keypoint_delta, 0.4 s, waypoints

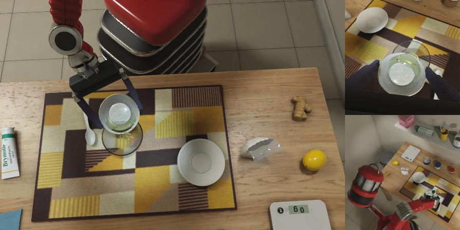R -159 771 274, 33 84 -43, -90 14 -42, 123. Camera 873, 0 94 33, 100 0 0

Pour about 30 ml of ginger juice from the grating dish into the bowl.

R502491484488508519505515532
